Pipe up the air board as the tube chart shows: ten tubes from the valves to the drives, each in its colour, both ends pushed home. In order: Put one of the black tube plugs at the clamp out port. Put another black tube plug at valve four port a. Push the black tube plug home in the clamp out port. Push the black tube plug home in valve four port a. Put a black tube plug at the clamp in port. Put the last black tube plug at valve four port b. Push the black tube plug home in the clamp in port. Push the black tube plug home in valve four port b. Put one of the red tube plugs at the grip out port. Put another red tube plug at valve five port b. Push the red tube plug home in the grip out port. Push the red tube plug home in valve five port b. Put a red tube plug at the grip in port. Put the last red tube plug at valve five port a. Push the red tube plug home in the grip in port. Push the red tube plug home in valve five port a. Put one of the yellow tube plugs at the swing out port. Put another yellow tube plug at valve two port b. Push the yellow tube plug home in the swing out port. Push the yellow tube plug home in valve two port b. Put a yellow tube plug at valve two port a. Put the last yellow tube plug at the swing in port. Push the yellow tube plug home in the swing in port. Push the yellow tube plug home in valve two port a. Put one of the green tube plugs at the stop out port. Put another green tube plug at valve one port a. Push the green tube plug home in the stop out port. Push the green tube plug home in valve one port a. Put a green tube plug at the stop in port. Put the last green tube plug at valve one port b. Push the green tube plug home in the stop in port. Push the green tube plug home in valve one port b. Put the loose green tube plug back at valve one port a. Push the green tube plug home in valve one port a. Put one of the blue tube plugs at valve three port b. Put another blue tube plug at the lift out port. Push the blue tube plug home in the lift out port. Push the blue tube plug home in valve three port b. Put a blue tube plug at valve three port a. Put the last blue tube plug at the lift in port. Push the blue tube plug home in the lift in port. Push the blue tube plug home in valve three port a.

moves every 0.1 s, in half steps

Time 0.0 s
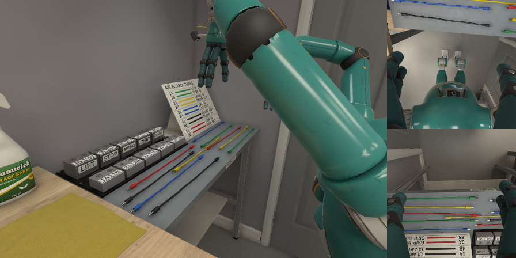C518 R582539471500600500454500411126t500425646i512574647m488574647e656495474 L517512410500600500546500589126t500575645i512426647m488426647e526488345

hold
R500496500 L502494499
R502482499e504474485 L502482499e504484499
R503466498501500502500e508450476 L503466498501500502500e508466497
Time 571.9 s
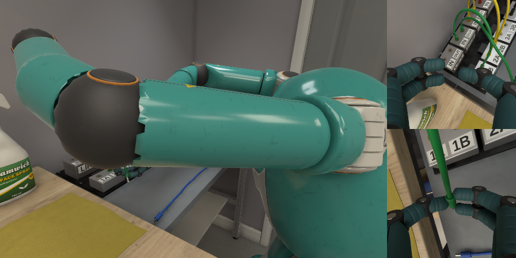C518 R453579390457590501566531569006t500488629i512510630m488512631e504513458 L420537392480570568596526501016t500517630i512484631m488484631e483510300

R474484509530514513500
R474486509530514513500
R472484509530514513500
R472484511530514513500
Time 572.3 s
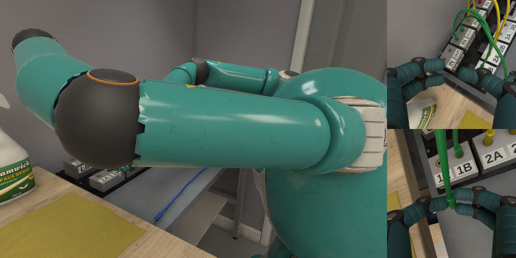C518 R447576392450583525570521568006t500488629i512510630m488512631e503509445 L420537392480570568596526501016t500517630i512484631m488484631e483510300

R472484511530512513500
R472486509530512513500
R472490511528512513500
R472496515524512511500
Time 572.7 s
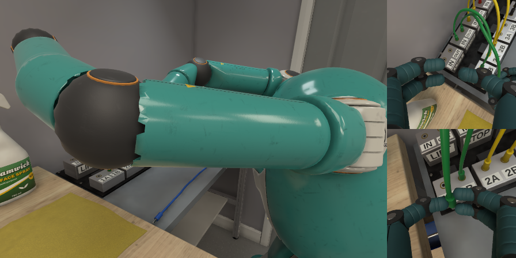C518 R441573395447571547575514565006t500488629i512510630m488512631e504509432 L420537392480570568596526501016t500517630i512484631m488484631e483510300

R470502519520510510500
R468506521518508510500
R466510523518508508500
R468510523518506508500
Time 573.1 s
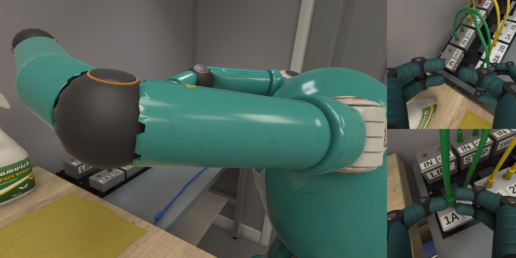C518 R434574400446560559578509561006t500488629i512510630m488512631e505514424 L420537392480570568596526501016t500517630i512484631m488484631e483510300

R476508519514504506500
R482506512508504506500t500514491i500488494m500484489
R490504506504502504500
hold
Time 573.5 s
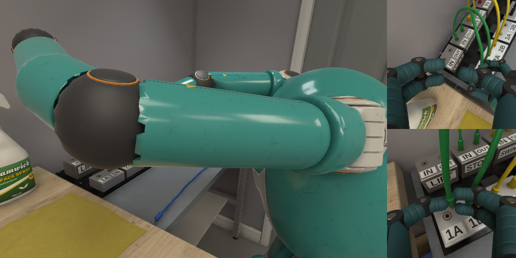C518 R431575403446555564579508560006t500488629i512510631m488512631e506518420 L420537392480570568596526501016t500517630i512484631m488484631e483510300

hold
hold
R498504496
R494508490
R492516486502500500500
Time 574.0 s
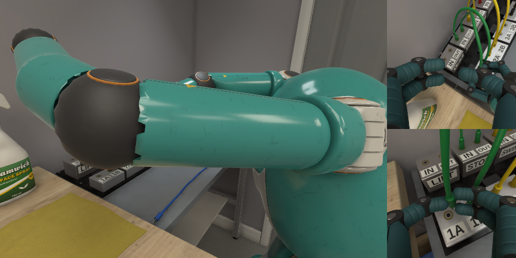C518 R430576402446555564579508560006t500488629i512510631m488512631e506519419 L420537392480570568596526501016t500517630i512484631m488484631e483510300

R492520486
R494520490
R496516496
R498514498
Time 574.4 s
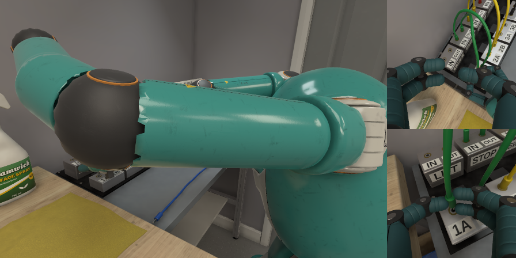C518 R429580400446554565580507560006t500488629i512510631m488512631e508524414 L420537392480570568596526501016t500517630i512484631m488484631e483510300

R500512498
R500510500
R500510500
R500512500
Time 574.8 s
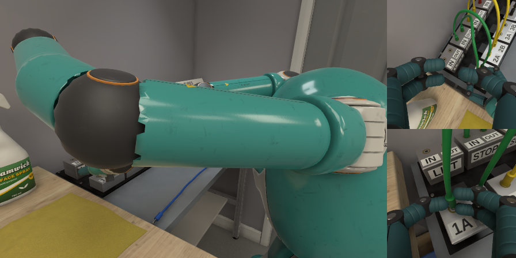C518 R429583400446554564579508560006t500488629i512510631m488512631e508526413 L420537392480570568596526501016t500517630i512484631m488484631e483510300

R500512500
R500512500
R500512500
hold
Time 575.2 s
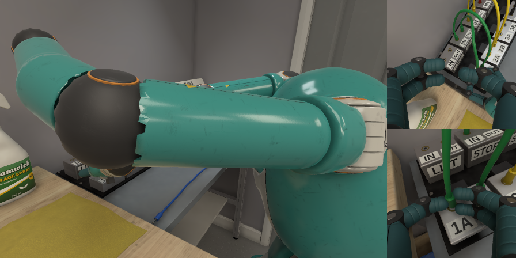C518 R429584400446554564579508560006t500488629i512510631m488512630e508527413 L420537392480570568596526501016t500517630i512484631m488484631e483510300

hold
R500504500t500508496i500494497m500492495
R500502500t500501500i500499500m500499500
Rt500498500i500501500m500501500
R500500500500496494500t500497500i500502500m500503500
R502496498502488482500t500496500i500503500m500505500
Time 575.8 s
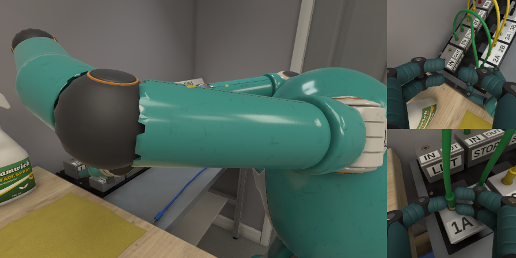C518 R429584400446554564579507561008t500486629i512511631m488512630e508527414 L420537392480570568596526501016t500517630i512484631m488484631e483510300

R502490498505482468500i500503499m500504500
R498486498509474460500m500502500
R496490500509468456500i500503500
R496494500509472464500i500502500
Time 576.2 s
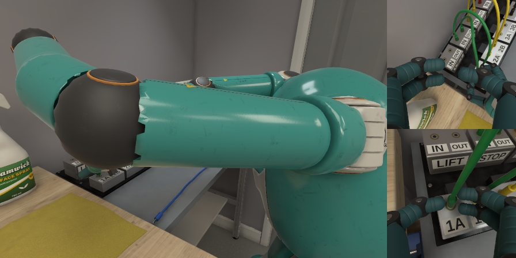C518 R429582399451566557564483575015t500483629i512515631m488516631e506522417 L420537392480570568596526501016t500517630i512484631m488484631e483510300

R496496502507480474500t500505500i500496500m500496500
R498498498504490486500i500495500m500495500
R496498498i500495500m500495500
Rt500503501i500495500m500495500
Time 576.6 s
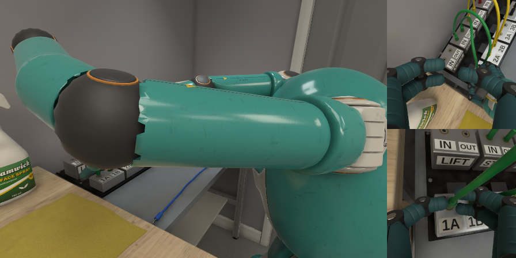C518 R428582399454570555554473580007t500487629i512512631m488512631e507521417 L420537392480570568596526501016t500517630i512484631m488484631e483510300

R500502500t500498501i500495500m500495500
Rt500498500i500494499m500500499
Ri500494499
Ri500494499m500501499
Rt500501500i500499499m500499500
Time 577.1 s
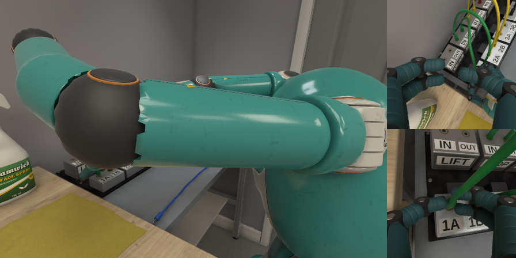C518 R428582399454570555554474580006t500486629i512507631m488511630e507522417 L420537392480570568596526501016t500517630i512484631m488484631e483510300

R500506498t500508496i500494496m500494497
R500510498t500515491i500489492m500488494
R500516498t500518487i500484489m500484490
R500522498i500486491
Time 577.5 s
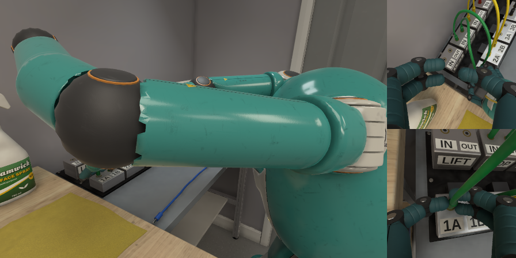C518 R428582399454570554555474580002t500489628i512504629m488512631e507522417 L420537392480570568596526501016t500517630i512484631m488484631e483510300

R502526500i500487492
R504530500t500516490i500490494m500481489
R504534500i500492496
R504534500t500514492
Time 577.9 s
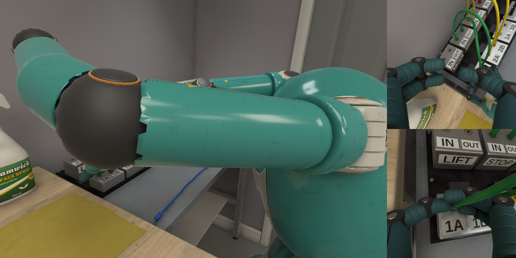C518 R428584399454570555555474579000t500491625i512499626m488514632e507524415 L420537392480570568596526501016t500517630i512484631m488484631e483510300

R504534500
hold
hold
hold
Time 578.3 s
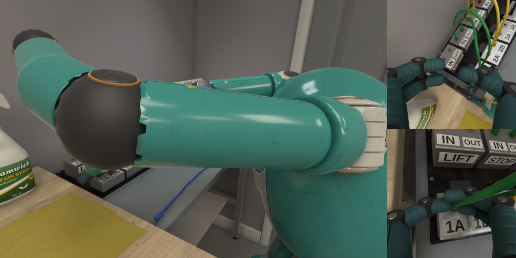C518 R428585399454570555555474579000t500491625i512499626m488514632e507525415 L420537392480570568596526501016t500517630i512484631m488484631e483510300

hold
R504524500m500481489
R504520500t500509496i500498499m500485492
R504516500t500499501i500509503m500494496
R504512500t500492504i500515505m500501499
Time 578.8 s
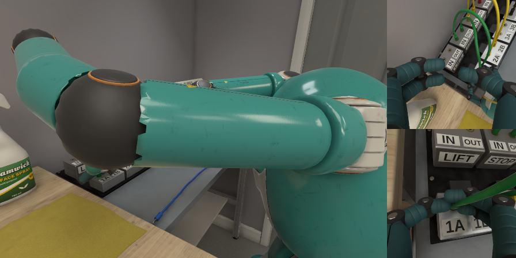C518 R428585399454570554555474580000t500491626i512500626m488514632e507524415 L420537392480570568596526501016t500517630i512484631m488484631e483510300

R504506502t500491504i500517505m500502499
R506498500i500519506
R506490498i500518505
R510484496i500515503
